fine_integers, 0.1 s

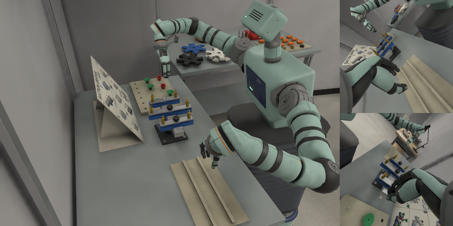R 493 -157 195, 0 0 -100, 6 100 0, 20, tips 13 22 106, 18 54 106, 4 54 106. L 442 356 140, 1 0 -100, -13 99 0, 36, tips 13 -15 104, 18 -64 105, 3 -63 105. Base. Camera 656 911 750, -13 -80 -58, -98 18 -3
49268,-15669,19528,-1015,-31386,65,1971,1288,2188,10578,1820,5420,10570,363,5419,10587,44162,35571,13972,-2033,31296,3,3572,1275,-1504,10428,1792,-6353,10510,311,-6320,10495,0,0,0

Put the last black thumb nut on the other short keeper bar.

50118,-13315,19631,1171,-31386,-62,478,1271,2996,10430,1776,5029,10448,394,4991,10405,44183,35598,13946,-2034,31298,-1,3593,1286,-1482,10429,1790,-6357,10507,313,-6325,10492,3,0,1
